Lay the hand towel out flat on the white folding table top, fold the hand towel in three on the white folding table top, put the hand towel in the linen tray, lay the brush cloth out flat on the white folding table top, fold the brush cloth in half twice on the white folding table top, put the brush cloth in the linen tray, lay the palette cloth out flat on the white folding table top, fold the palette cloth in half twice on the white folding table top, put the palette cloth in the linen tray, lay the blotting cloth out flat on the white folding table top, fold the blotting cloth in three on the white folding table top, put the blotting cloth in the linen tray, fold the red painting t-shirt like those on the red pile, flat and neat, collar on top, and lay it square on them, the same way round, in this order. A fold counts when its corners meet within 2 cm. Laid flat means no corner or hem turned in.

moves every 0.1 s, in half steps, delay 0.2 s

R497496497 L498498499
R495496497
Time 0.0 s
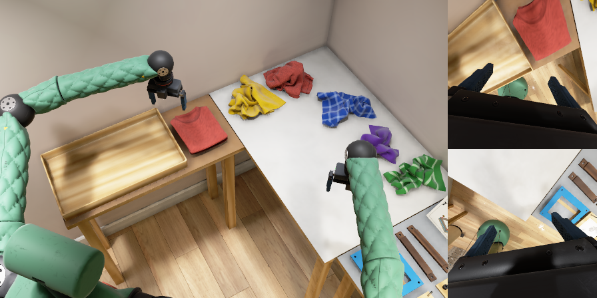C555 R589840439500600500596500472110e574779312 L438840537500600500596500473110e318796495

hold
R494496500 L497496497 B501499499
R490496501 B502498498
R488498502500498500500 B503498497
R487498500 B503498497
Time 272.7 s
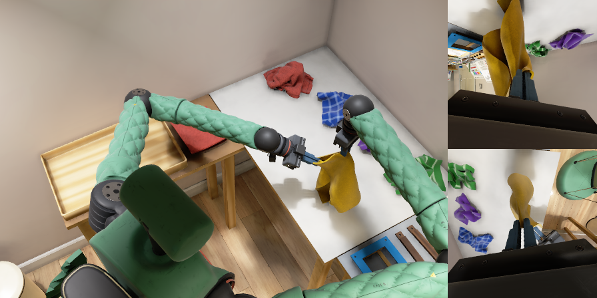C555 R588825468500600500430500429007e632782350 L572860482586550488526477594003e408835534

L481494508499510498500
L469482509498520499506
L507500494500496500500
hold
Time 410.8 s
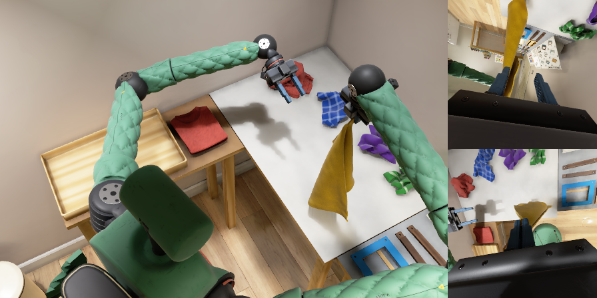C555 R586772461510597524555515418003e630764341 L554819524550543424584500555050e404817538

hold
hold
hold
hold
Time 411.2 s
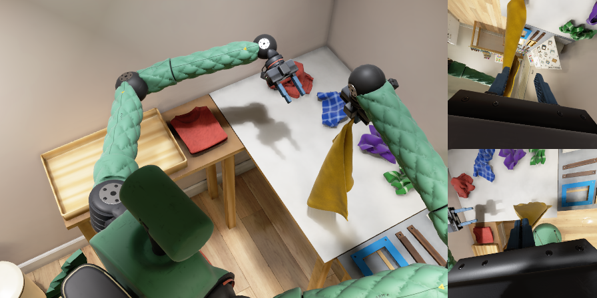C555 R586772461510597524555515418003e630764341 L554819524550543424584500555050e404817538

hold
hold
hold
hold
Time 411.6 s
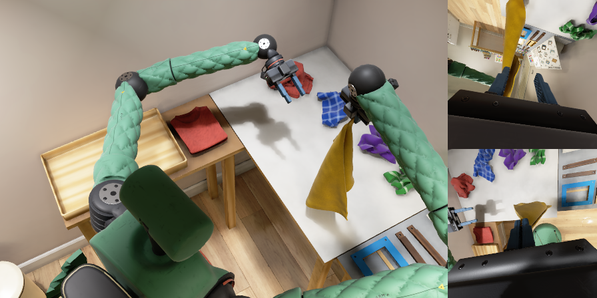C555 R586772461510597524555515418003e630764341 L554819524550543424584500555050e404817538

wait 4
L519498467498502499497
L540498438498504499504
L548498423498506499500
L547496421498506499500
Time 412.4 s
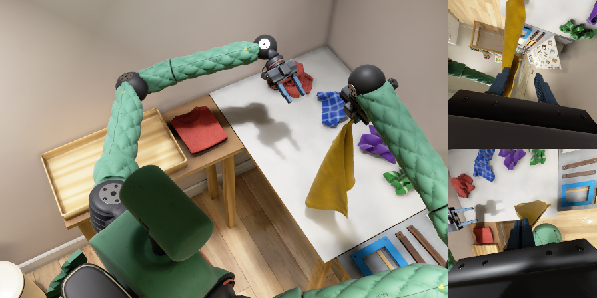C555 R586772461510597524554515418003e630764341 L555819522549542424584500554047e406818538

L541498423498504499500e555512496
L541498423497504497495
L542498425497504497500
L544500424497504497497
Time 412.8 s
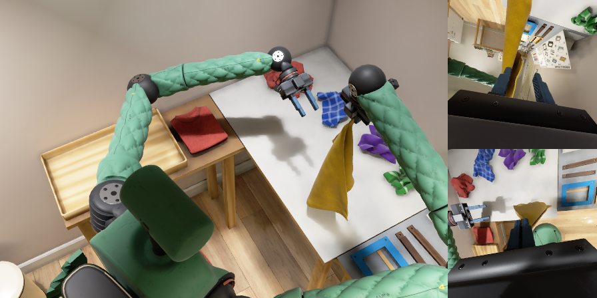C555 R587772461510597524555515418003e630763341 L565820506547540421586501551044e415820538

L544500424497504497500e564512491
L541500429496504499500
L524496455
hold
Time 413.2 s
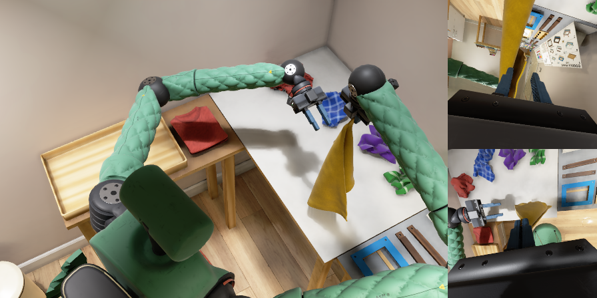C555 R586772461510597524555515418003e630763341 L575820490545537419588500548036e426822537

hold
hold
hold
hold
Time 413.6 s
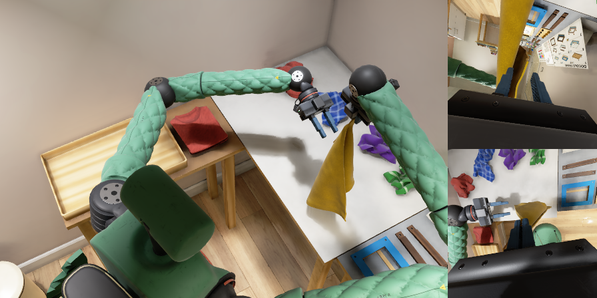C555 R587772461510597524555515418003e630763341 L578820484544536418588501547036e429823536

L496498501
L496498501
hold
hold
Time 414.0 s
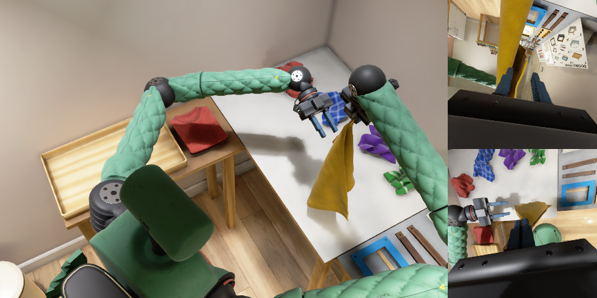C555 R587772461510597524554515418003e630763341 L578820485544536418588501547036e429823536

hold
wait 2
L499498498
L510506491
L521512481
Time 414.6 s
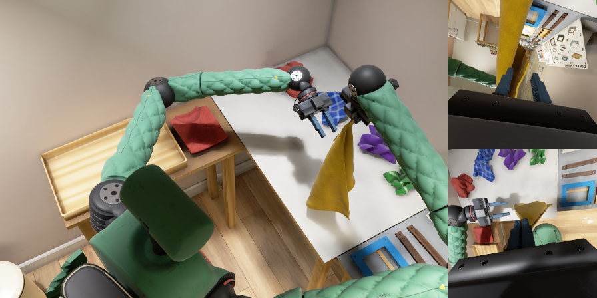C555 R587772461510597524555515418003e630763341 L578820485544536418588501547036e429823536

L525514472
L522512470
L519514467
L514514469
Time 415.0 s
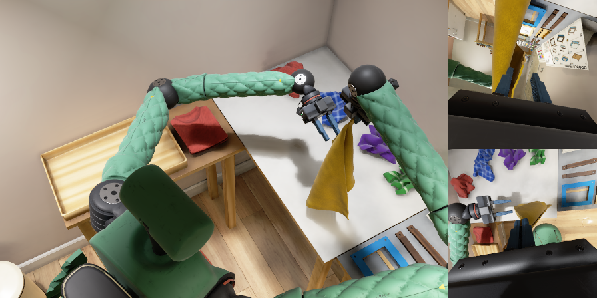C555 R587772461510597524554515418003e630763341 L581823482544536418588501547036e433824535

L508508477
hold
hold
hold
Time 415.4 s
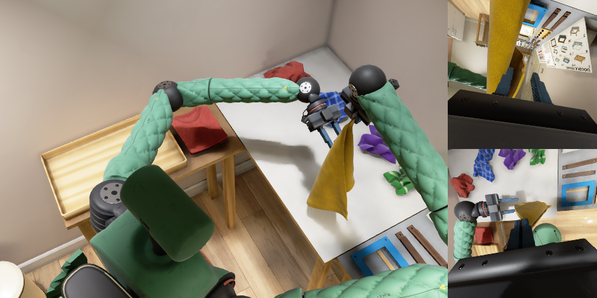C555 R587772461510597524555515418003e630763341 L585826476544536418588501547036e437826534

hold
L498496499500502500488
hold
hold
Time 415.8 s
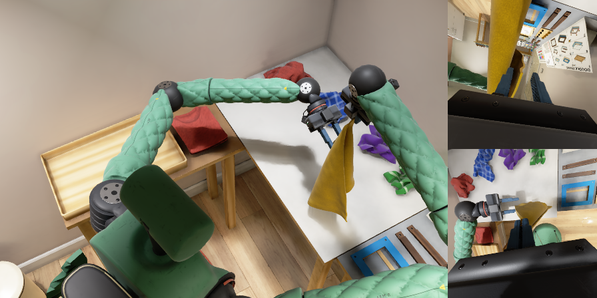C555 R587772461510597524554515418003e630763341 L585826476544536418588501547036e437826534

hold
L496496499501498498488
hold
L498498501500500500500
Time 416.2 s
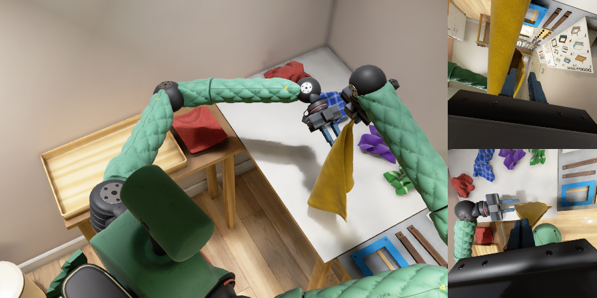C555 R587772461510597524554515418003e630763341 L585826476543536417589501547024e437826534

L500498500500500500494
L498498499500500500494
hold
hold
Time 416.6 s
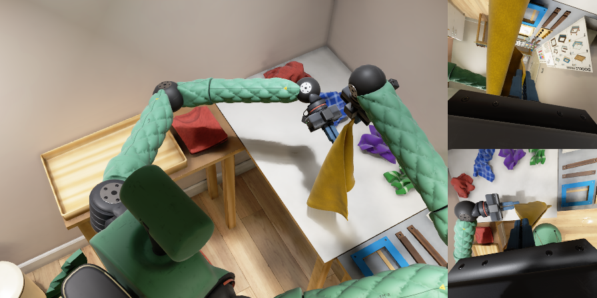C555 R587772461510597524554515418003e630763341 L585826476544536418588500547004e437826534

hold
hold
hold
hold
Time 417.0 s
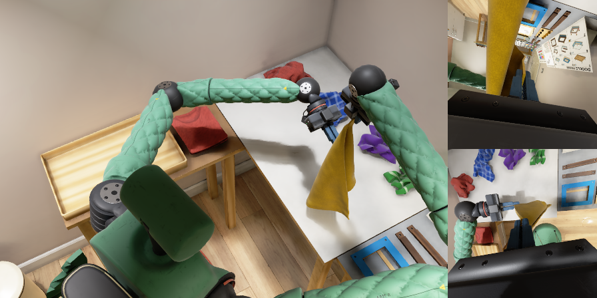C555 R587772461510597524554515418003e630763341 L585826476544536418588500547004e437826534

hold
hold
hold
hold
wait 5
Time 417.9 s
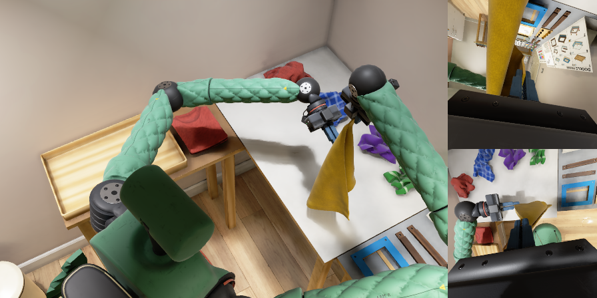C555 R587772461510597524554515418003e630763341 L585826476544536418588500547004e437826534

hold
hold
hold
hold
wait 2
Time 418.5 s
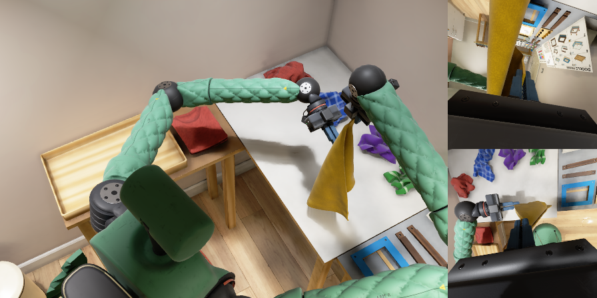C555 R587772461510597524554515418003e630763341 L585826476544536418588500547004e437826534

hold
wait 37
R503498503498488499500 L494488521510500505500
R507500508496474499500 L488478543520500511500e509444510
R509500510494468500500 L483470555524500511500
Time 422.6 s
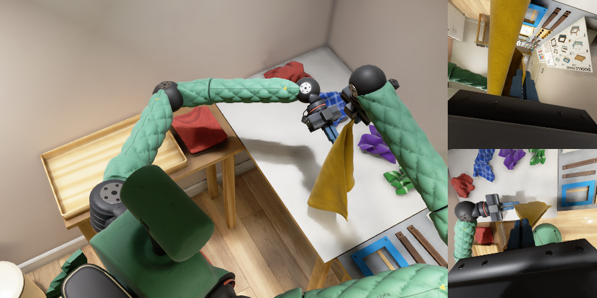C555 R587772461510597524555515418003e630763341 L585826476544537418588500547004e437826534

R509502510493466498500 L481472554525500513500
R510502512495466497500 L483472553525500513500
R509502510495466497500 L486472550525500513500
R511502509495466497500 L486470550525500513500
